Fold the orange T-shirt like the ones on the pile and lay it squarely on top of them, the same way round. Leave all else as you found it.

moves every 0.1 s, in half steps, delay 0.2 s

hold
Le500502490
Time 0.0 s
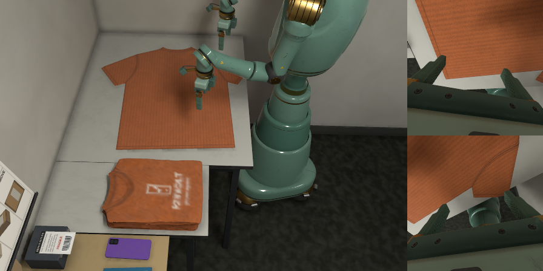C549 R533760620500600499531501595110e564701684 L508775543500600500531500595110e577743547

Le500502473
Le499502465
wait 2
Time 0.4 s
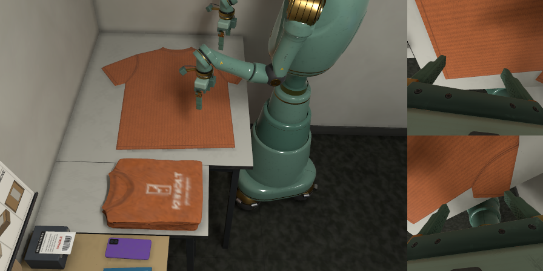C549 R532760620500600499531501595110e564701684 L507775543500600500531500595110e577744544

hold
B500501503
B499504513
B499508529
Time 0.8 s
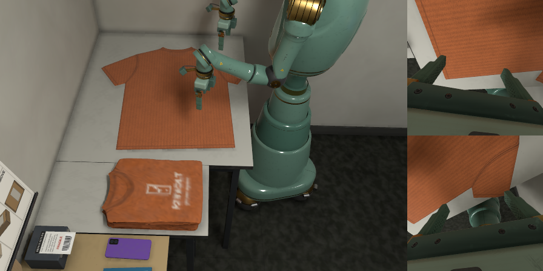C549 R532760620500600499531501595110e564701684 L507775543500600500531500595110e577744542

R501498496 B498513545
B497516557
B496518564
L502498500 B496519567
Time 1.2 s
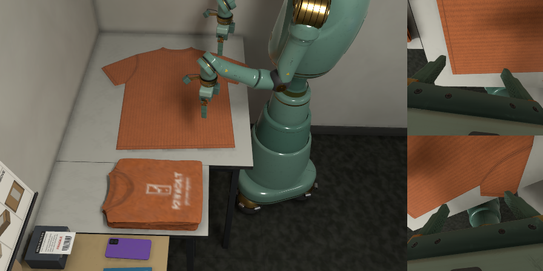C549 R529760607501600499521501598110e556701677 L512775529500600500521500598110e580744535

B496518563
B497515553
B498511540
B499507524
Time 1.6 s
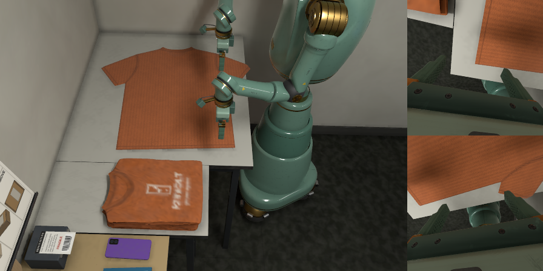C549 R528760582501600499502501600110e540701656 L526775502500600500502500600110e591744522

hold
hold
hold
hold
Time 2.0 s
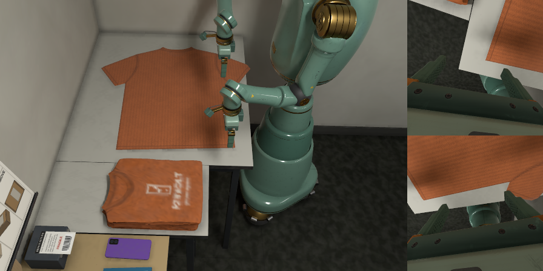C549 R528760575501600499496501600110e535701646 L531775495500600500496500600110e597744517

hold
L486490484
L471478469
L460470457
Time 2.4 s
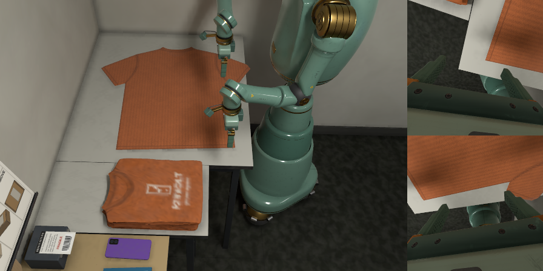C549 R528760575501600499496501600110e535701647 L531775495500600500497500600110e596744517

L457468450
L453462442
L450458439
L447456435
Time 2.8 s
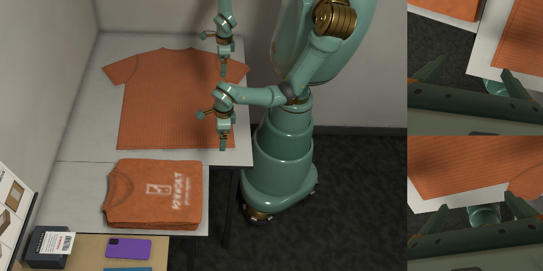C549 R528760575501600499496501600110e535701647 L522769485500600500497500600110e585741515

L447458435
L449458433e448460437
L449458433e454456430
L452460439e461454433
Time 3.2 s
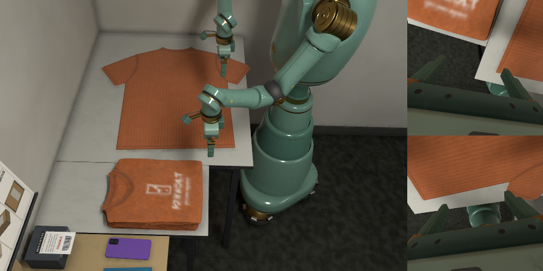C549 R528760575501600499496501600110e535701647 L511760471500600500497500600110e570734507

L458464446
L463470451
L469474458
L482484475
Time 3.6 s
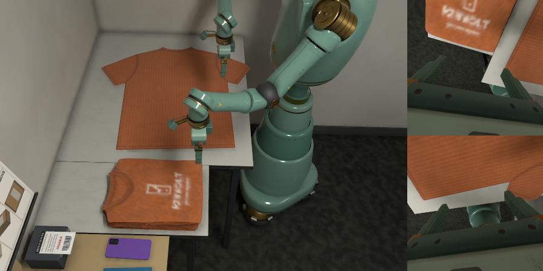C549 R528760575501600499496501600110e535701647 L501752458500600500497500600110e561724493

L494494493
hold
hold
hold
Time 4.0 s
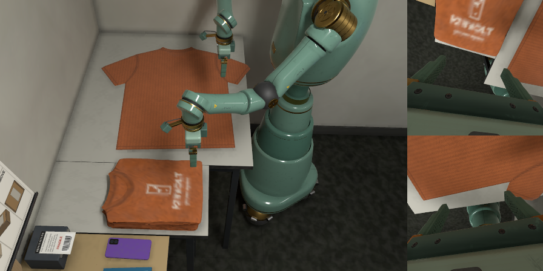C549 R528760575501600499496501600110e535701647 L497750453500600500497500600110e558718487

hold
L502500500
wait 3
R500504500 L502502500
R500514500e490494500 L502514500e492514512
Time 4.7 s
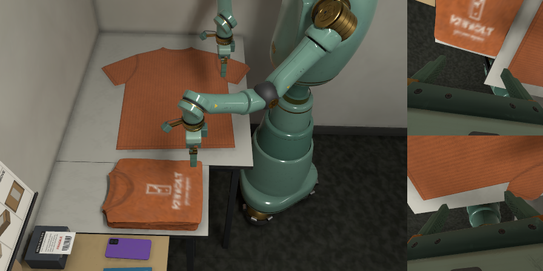C549 R528760575501600499496501600110e535701647 L498750453500600500497500600110e558718486

R502528500e482498500 L500530500e484532522
R500542502e479510498 L498544500e483544524
R500552500e483520497 L498552500e487548523
R500550500e487524497 L500550502e486546521
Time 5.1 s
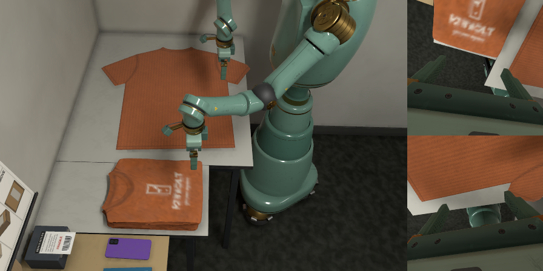C549 R528764575501600499496501600110e533701646 L498755453500600500497500600110e557721489

R500542502e487526499 L502542500e486542519
R500540502e487526499 L502540500e486540519
R500538500e487526499 L500540500e486540519
R500538500e487526497 L500538502e484540520
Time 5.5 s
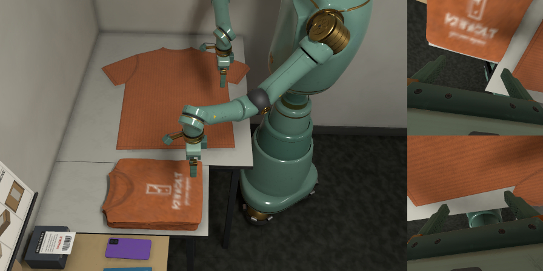C549 R528775575501600499496501600110e530706646 L498765453500600500497500600110e554731493

R500538500e487524497 L500536500e482538522
R502536500e485522497 L502536500e479536525
R502530500e483516495 L500530502e473532528
R502520502e485506495 L500518502e472520531
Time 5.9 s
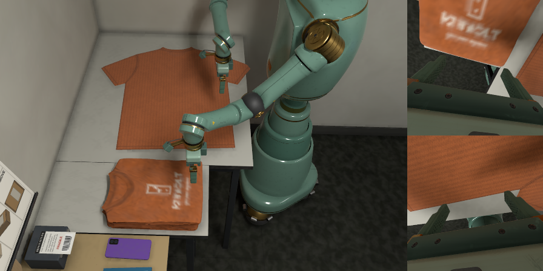C549 R528784575501600499496501600110e527712645 L498774453500600500497500600110e551740498

Re491494496 Le480502523
hold
hold
hold
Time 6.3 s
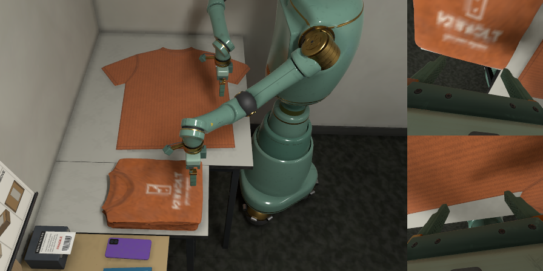C549 R528787575501600499496501600110e524713645 L497777453499600500497500600110e545744503

hold
hold
R505498497498498500500
R514498489496494499500e504514499
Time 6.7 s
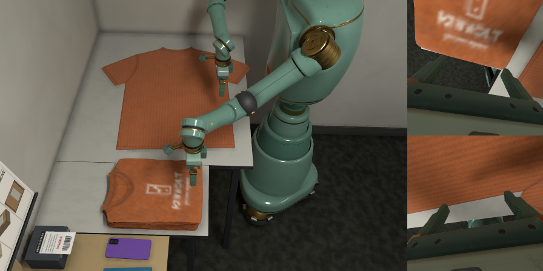C549 R528787575501600499496501600110e524713644 L497777453500600500497500600110e546744503

R523498481493492495500e508530500
R531496475491488494500e513542503
R537494472486486493500e517554505
R542490467484484493500e524564507
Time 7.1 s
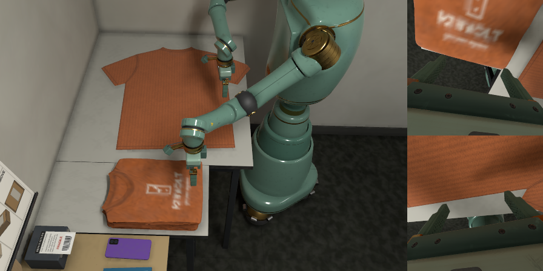C549 R531787572503600496492505600110e525716645 L498777453500600500497500600110e546744503

R542486467480482494500e532572507
R537482470479484496500e543578509
R530482475477486497500e553584511
R521480483475490499500e562586513
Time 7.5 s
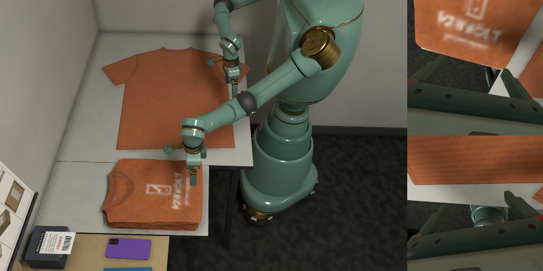C549 R539785566509599485481516597110e530729646 L497777453500600500497500600110e545744503

R511482496478494501500e572586513
R502488512480498504500e583584515
R494498530483502506500e594580517
R486508548489508506500e602572519
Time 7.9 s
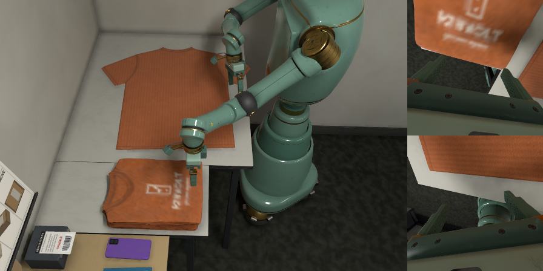C549 R543780563512594468473534590110e543747648 L498777453500600500497500600110e546744503

R484518567496512509500e608562518
R488528586504514507500e612552519
R493538604509516506500e614542519 L502500500
R500544616515516505500e612530519
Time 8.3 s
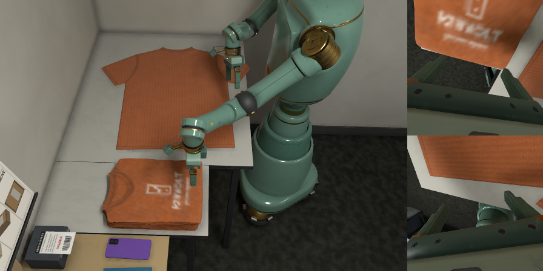C549 R541781573506592461476540589110e564762653 L497777453500600500497500600110e545744503

R512546622521516504500e606520518
R523544626525514501500e602510517
R530538624529512500500e593502515
R535532619528510498500e583496515
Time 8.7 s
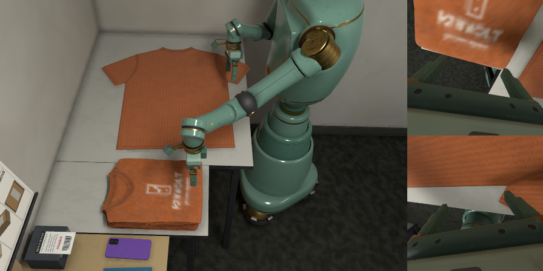C549 R541791600498596471487529595110e588769658 L498777453500600500497500600110e545744503

R539526606526508497500e570492514
R538520592523506495500e559490510
R532512573522504495500e544490507
R525508552516502497500e532492506
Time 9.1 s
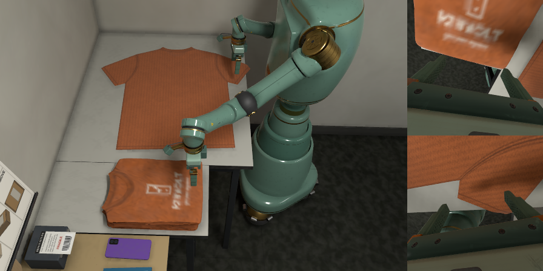C549 R547797622498599487493513599110e607768662 L498777453500600500497500600110e545744503

R517504533510502498500e519496504
R508502517e508500500
Re500500498
hold
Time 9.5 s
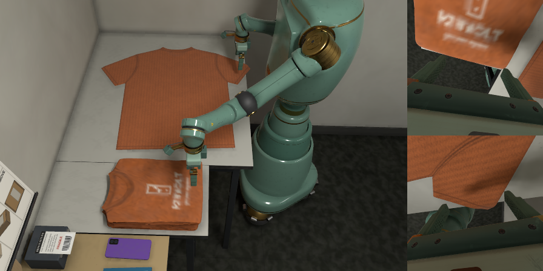C549 R553799635500600499495501600110e615767663 L498777453500600500497500600110e546744503

hold
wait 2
R502500500500500500495e496496509 L515500521500498500495
R502502500500500500487e495494517 L530500545500498500487
R502504502e494492520 L540502561
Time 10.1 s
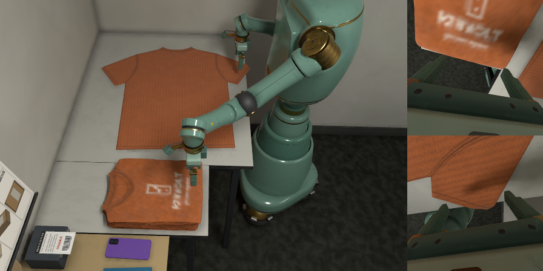C549 R553799635501600499495501600110e615767663 L498777453500600500497500600110e545744503

R502502502500500500490e496494519 L547506570500500500490
R504502501e499496513 L553512579
R504502499500500500490e501498504 L559516586502500498490
R504504499 L556516582
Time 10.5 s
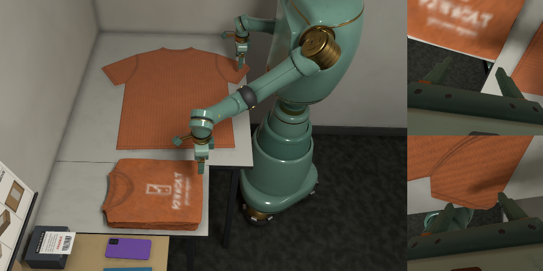C549 R553800635501600499496501600087e614765667 L505778465499600499496500600087e549749518

L538512553
R502502500
hold
hold
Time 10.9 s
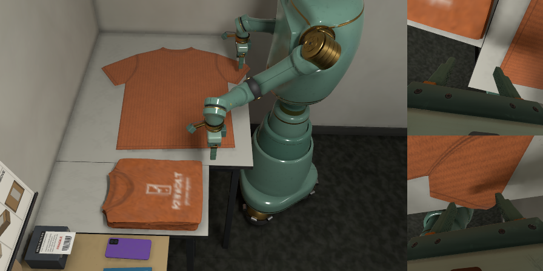C549 R554800635501600499495501600077e615765668 L516781481499600500495500600077e556753534

hold
hold
hold
L500498498498500500500
